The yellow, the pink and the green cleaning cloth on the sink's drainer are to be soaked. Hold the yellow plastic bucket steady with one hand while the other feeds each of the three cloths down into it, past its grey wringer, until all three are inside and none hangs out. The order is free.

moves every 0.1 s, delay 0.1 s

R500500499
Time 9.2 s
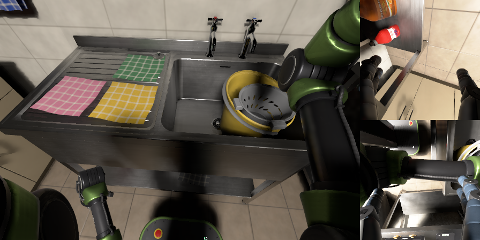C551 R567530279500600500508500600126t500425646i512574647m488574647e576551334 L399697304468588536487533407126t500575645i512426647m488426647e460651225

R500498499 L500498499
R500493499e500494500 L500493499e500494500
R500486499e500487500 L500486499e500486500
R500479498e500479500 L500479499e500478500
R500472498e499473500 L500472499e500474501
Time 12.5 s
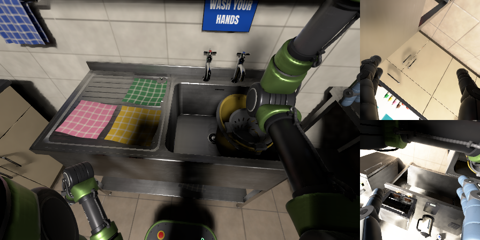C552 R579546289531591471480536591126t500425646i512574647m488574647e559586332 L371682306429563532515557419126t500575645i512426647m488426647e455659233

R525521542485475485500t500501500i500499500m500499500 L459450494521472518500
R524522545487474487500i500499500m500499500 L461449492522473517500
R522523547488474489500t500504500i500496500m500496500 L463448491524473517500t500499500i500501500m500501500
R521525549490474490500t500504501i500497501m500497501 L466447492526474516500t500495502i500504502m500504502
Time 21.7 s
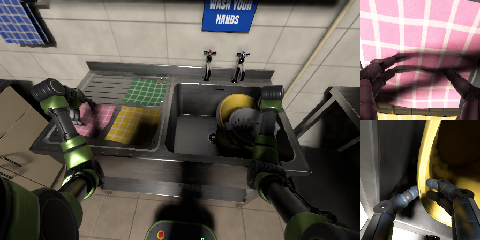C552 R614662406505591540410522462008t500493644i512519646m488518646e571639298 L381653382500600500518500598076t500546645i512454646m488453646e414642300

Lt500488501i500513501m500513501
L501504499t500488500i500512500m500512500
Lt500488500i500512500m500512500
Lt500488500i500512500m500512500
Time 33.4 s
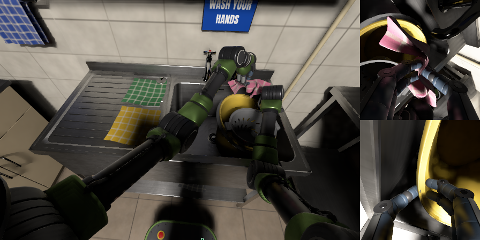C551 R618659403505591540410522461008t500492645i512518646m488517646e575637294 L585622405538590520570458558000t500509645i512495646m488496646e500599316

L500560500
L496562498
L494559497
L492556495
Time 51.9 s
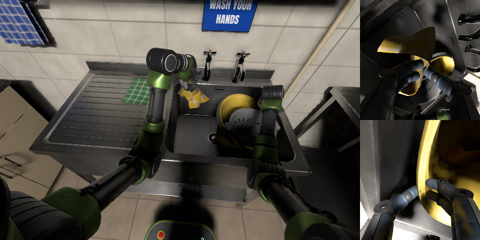C552 R614662406505591540410522462008t500492645i512518646m488517646e571639298 L518612391531592525567460562000t500513644i512498646m488493645e469632313

L565501517
L566501518500503497500
L566501519
L566500519500502498500
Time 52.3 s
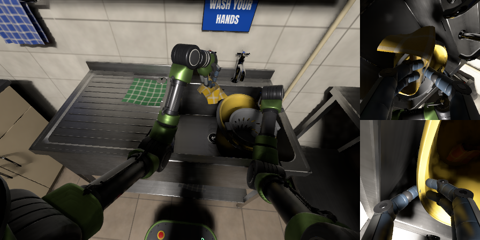C552 R614662406505591540410522462008t500492645i512518646m488517646e571639298 L540613397536591522569458559000t500513644i512498646m488493645e479624316

L565500519500502498500
L564502518501502498500
L562506517501502498500
L557513516
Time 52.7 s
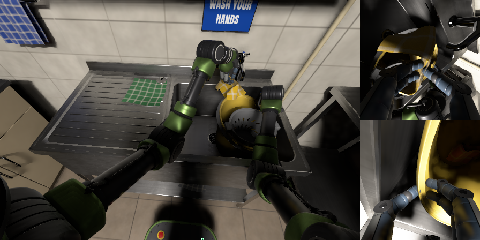C551 R618659403505591540410522461008t500492645i512518646m488517646e575637294 L568612401537590520570458558000t500513644i512498646m488493645e493609315

L550521515
L538532512
L526541507501500499500
L513550503
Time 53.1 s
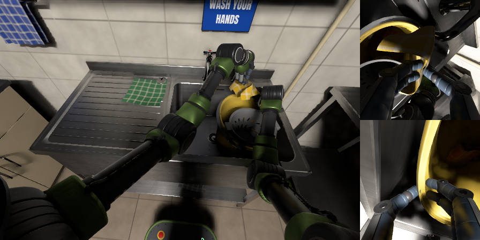C551 R618659403505591540410522461008t500492645i512518646m488517646e575637294 L582619405538590520570458558000t500513644i512498646m488493645e499599316

L504555500
L498558498
L495557496
L493554495
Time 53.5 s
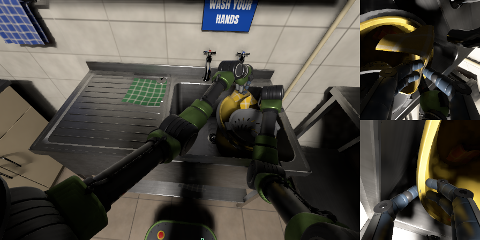C551 R618659403505591540410522461008t500492645i512518646m488517646e575637294 L585637405538590520570457558000t500513644i512498646m488493645e499604314

L492552493
L491550493
L490549492
L490545492
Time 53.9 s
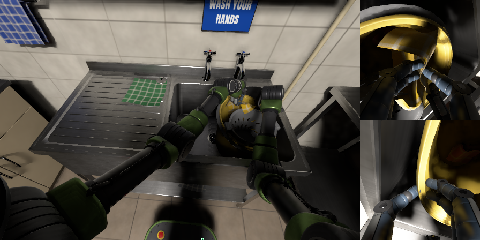C551 R618659403505591540410522461008t500492645i512518646m488517646e575637294 L583655404539590521569457558000t500513644i512498646m488493645e497610312

L490542492
L492532493
L493523495
L495512496
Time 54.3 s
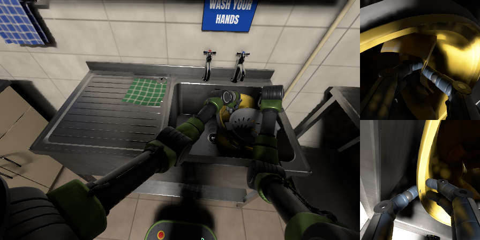C551 R618659403505591540410522461008t500492645i512518646m488517646e575637294 L580670402539590521569457558000t500513644i512498646m488493645e495613311

hold
hold
hold
hold
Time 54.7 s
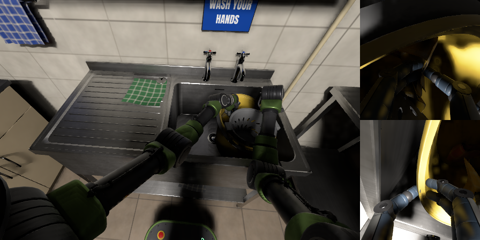C551 R618659403505591540410522461008t500492645i512518646m488517646e575637294 L579671402539590521569457558000t500513644i512498646m488493645e495614311

hold
hold
L498497497
hold
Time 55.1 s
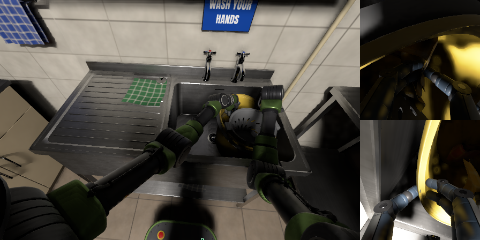C551 R618659403505591540410522461008t500492645i512518646m488517646e575637294 L579671401539590521569457558000t500513644i512498646m488493645e495614311

hold
hold
hold
hold
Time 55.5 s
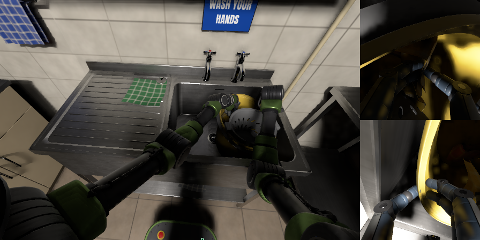C551 R618659403505591540410522461008t500492645i512518646m488517646e575637294 L579671401539590521569457558000t500513644i512498646m488493645e495614310

hold
hold
Lt500481490i500514492m500512494
Lt500491496i500502497m500502498
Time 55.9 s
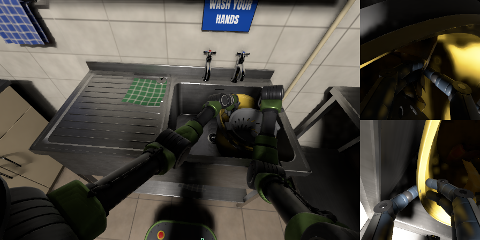C551 R618659403505591540410522461008t500492645i512518646m488517646e575637294 L579671401539590521569457558000t500513644i512498646m488493645e495614310

Lt500503500i500488500m500491501
Lt500508502i500484501m500488502
Lt500510503i500483502m500487503
Lt500507502i500490501m500492501
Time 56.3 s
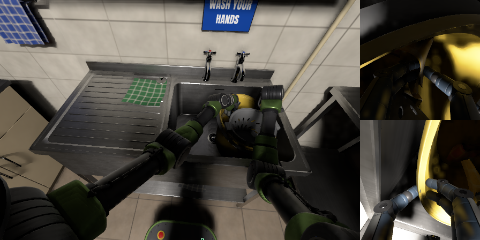C551 R618659403505591540410522461008t500492645i512518646m488517646e575637294 L579671401539590521569457558018t500518645i512484646m488483646e495614310

Lt500502501m500497501
Li500499500
Lt500508500i500492500m500492500
L499499499t500511500i500489500m500490500
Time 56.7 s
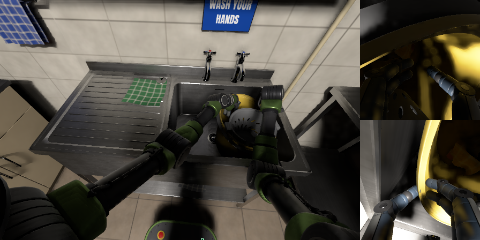C551 R618659403505591540410522461008t500492645i512518646m488517646e575637294 L579671401539590521569457558026t500522646i512479646m488479647e495614310

hold
hold
Li500498500
Lm500499500
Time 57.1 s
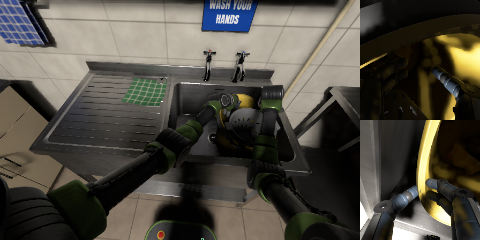C551 R618659403505591540410522461008t500492645i512518646m488517646e575637294 L579671402539590521569457558045t500532646i512469646m488470647e495614311

hold
L499496498
L500492499
L501484500
L505471502
L509456504
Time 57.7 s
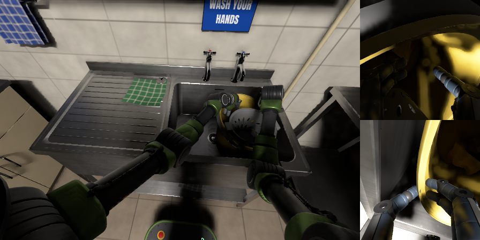C551 R618659403505591540410522461008t500492645i512518646m488517646e575637294 L580667402539590521569457558045t500532646i512469646m488470647e495613311

L511444505
L510438505
L505436504t500501500i500499500m500499500
L498437503
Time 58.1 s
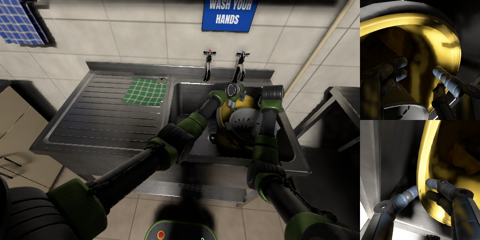C551 R618659403505591540410522461008t500492645i512518646m488517646e575637294 L584648404539590521569457557045t500532646i512469646m488470647e498607313

L483446502499499500500t500505500i500495500m500494500
L463463501498498501500m500495500
L445479500498497501500t500507500i500493500m500493500
L434490499498497502500t500507500i500493500m500493500
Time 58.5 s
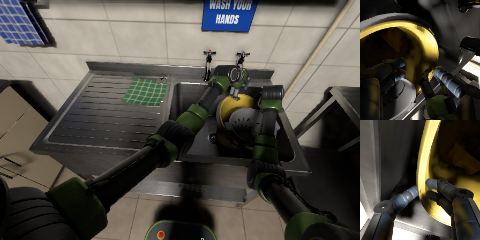C551 R617659403505591540410522461008t500492645i512518646m488517646e575637294 L575634405538590521569458559055t500537646i512465646m488465647e493611314

L430495499497497502500t500507500i500493500m500493500
L428496500497497502500t500508500i500492500m500492500
L428497501497497502500i500493500m500493500
L428497501497498502500t500508500i500491500m500491500
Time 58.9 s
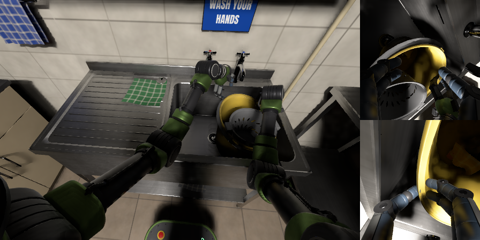C551 R618659403505591540410522461008t500492645i512518646m488517646e575637294 L552633405535592519567461563072t500545646i512456647m488456647e483621312

L428498501497498502500t500506500
L427498500497497502500t500509500i500491500m500491500
L426498500497496503500i500493500
L428497502496495503500t500508499i500492500m500492499
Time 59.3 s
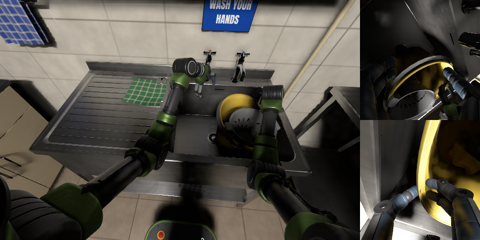C552 R614662406505591540410522462008t500492645i512518646m488517646e571639298 L524635410533593518566464566090t500554646i512447647m488447647e467630316

L429498506494494504500
L429498510493491506500
L429499514492489507500
L430498517492488508500m500499500
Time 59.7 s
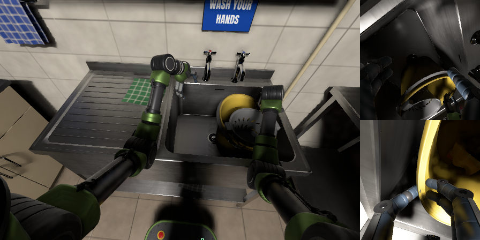C552 R614662406505591540410522462008t500492645i512518646m488517646e571639298 L501634413526596514561473574099t500559645i512442647m488443646e458629319

L431499519492488508500
L432501519492488509500
L432502518492487509500
L433502518493487509500
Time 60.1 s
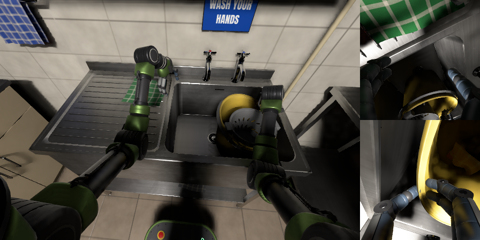C552 R614662406505591540410522462008t500492645i512518646m488517646e571639297 L480635419516598508554484583100t500559645i512442647m488442646e451624325

L432501517493487509500
L433500517494487510500
L439500515495488509500
L450500511496491507500
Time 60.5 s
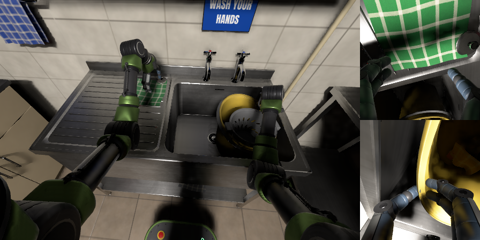C552 R614662406505591540410522462008t500492645i512518646m488517646e571639297 L458636425505600502541496591100t500559645i512442647m488442646e444617330

L466499506498494505500
L481499502
hold
hold
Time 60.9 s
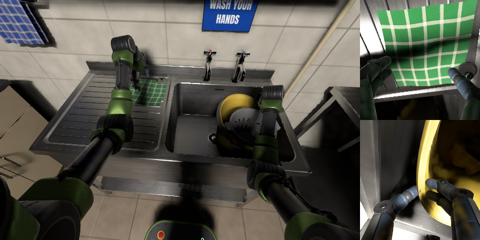C552 R614662406505591540410522462008t500492645i512518646m488517646e571639297 L447636427500600499535501594100t500559645i512442647m488442646e442614332

hold
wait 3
L501500500
hold
hold
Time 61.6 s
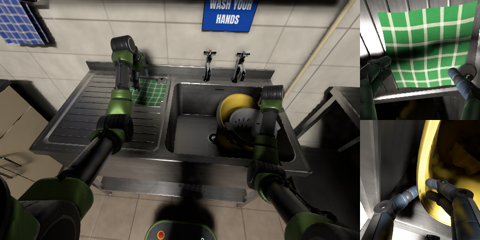C552 R614662406505591540410522462008t500492645i512518646m488517646e571639297 L447636428500600499535501594100t500559645i512442647m488442646e442614332

hold
hold
L500507499
L500516499
L501530499
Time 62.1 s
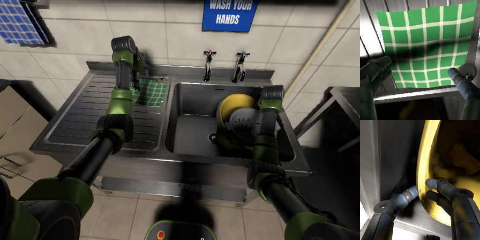C552 R614662406505591540410522462008t500492645i512518646m488517646e571639297 L447639428500600499535501594100t500559645i512442647m488442646e442615331

L502538499
L502538499
L501532499
L500522499
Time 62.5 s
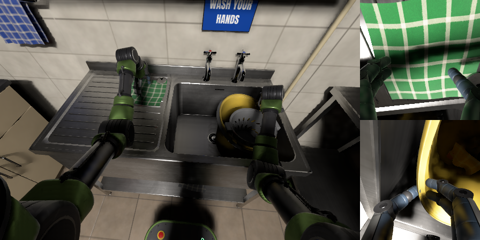C552 R614662406505591540410522462008t500492645i512518646m488517646e571639297 L448650428500600499535501594100t500559645i512442647m488442646e442619329

L499514498
L499508498
hold
hold
